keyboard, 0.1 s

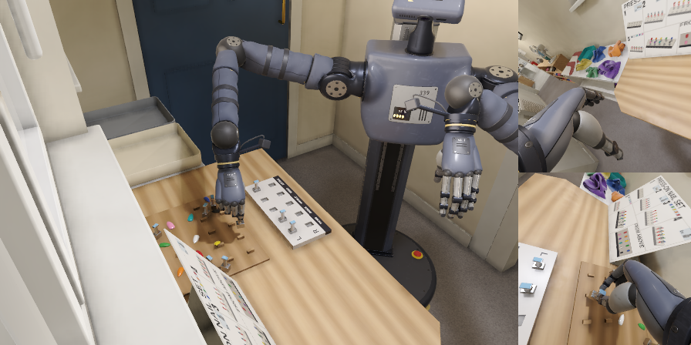R -69 777 861, 3 100 8, 10 8 -99, 0, tips 15 36 124, 17 56 125, 7 45 62, -10 42 56, -22 41 51. L 389 597 720, 0 100 0, 18 0 98, 96, tips 15 12 123, 21 -106 124, 4 -106 125, -13 -107 122, -28 -104 102. Base. Camera 873, -1 59 81, 100 2 0

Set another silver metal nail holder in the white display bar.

R> d9 r1 w18 i2 q3 l1
